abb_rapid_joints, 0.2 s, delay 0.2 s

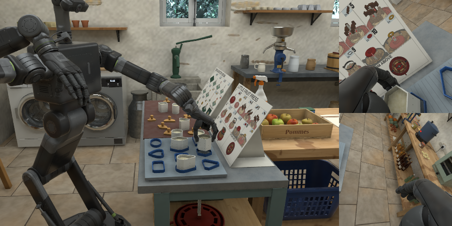R joints 138 84 -107 123 -93 84 -141, 371 -362 362, 0 0 -100, 100 0 0, 96, tips 15 -12 123, 21 106 124, 4 106 125, -13 107 122, -28 104 102. L joints 65 14 -66 65 25 -84 77, 633 125 87, 1 0 -100, -86 -52 -1, 50, tips 15 -13 124, 24 -78 126, 6 -78 125, -10 -42 56, -22 -42 51. Torso joints 380. Base. Camera 1005 -965 587, -42 85 -32, 89 45 0
T_ROB_R: MoveAbsJ [138.2,84.4,-107.3,123.3,-92.6,84.2,-141.2], vmax, fine, tool0;
T_ROB_R: g_MoveTo 96.0;
T_ROB_R: Set_thumb [15.0,-12.0,123.1];
T_ROB_R: Set_index [21.1,105.6,124.2];
T_ROB_R: Set_middle [4.0,106.3,125.3];
T_ROB_R: Set_ring [-12.5,106.7,121.6];
T_ROB_R: Set_little [-28.2,104.4,102.2];
T_ROB_L: MoveAbsJ [64.9,14.5,-66.4,65.4,24.5,-84.1,76.7], vmax, fine, tool0;
T_ROB_L: g_MoveTo 50.1;
T_ROB_L: Set_thumb [15.0,-12.7,124.5];
T_ROB_L: Set_index [23.7,-77.9,125.5];
T_ROB_L: Set_middle [5.8,-77.8,125.4];
T_ROB_L: Set_ring [-10.1,-42.2,56.1];
T_ROB_L: Set_little [-21.8,-41.7,51.3];
Set_torso [379.5];
Set_base [0.0,0.0,0.0];

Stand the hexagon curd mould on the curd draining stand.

T_ROB_R: MoveAbsJ [138.1,84.4,-107.3,123.2,-92.6,84.2,-141.3], vmax, fine, tool0;
T_ROB_L: MoveAbsJ [64.6,14.2,-66.5,64.9,24.3,-83.7,76.6], vmax, fine, tool0;
T_ROB_L: g_MoveTo 35.3;
T_ROB_L: Set_thumb [15.0,-32.7,121.5];
T_ROB_L: Set_index [22.9,-67.6,124.2];
T_ROB_L: Set_middle [5.5,-67.6,123.2];
T_ROB_L: Set_ring [-10.1,-43.2,56.1];
T_ROB_L: Set_little [-21.4,-41.7,51.3];
Set_base [0.0,0.1,0.0];
